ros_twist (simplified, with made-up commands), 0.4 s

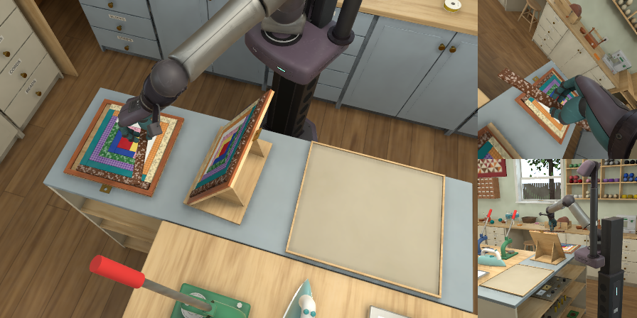R 652 29 1113, -4 4 -100, 68 -73 -5, 17, tips 15 34 124, 24 66 125, 6 66 125, -10 42 56, -22 42 51. Base. Camera 819 525 1894, -33 -31 -89, -70 72 1

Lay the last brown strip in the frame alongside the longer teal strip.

twist: {linear: {x: 0.059, y: -0.238, z: -0.158}, angular: {x: 0.01, y: 0.01, z: -0.28}}
gripper: {position: 0.002}
thumb: {thumb_x: 0.000, thumb_y: 0.000, thumb_z: 0.000}
index: {index_x: 0.000, index_y: 0.000, index_z: 0.000}
middle: {middle_x: 0.000, middle_y: 0.000, middle_z: 0.000}
ring: {ring_x: 0.000, ring_y: 0.000, ring_z: 0.000}
little: {little_x: 0.000, little_y: 0.000, little_z: 0.000}
cmd_vel: {linear: {x: 0.000, y: 0.000}, angular: {z: 0.000}}
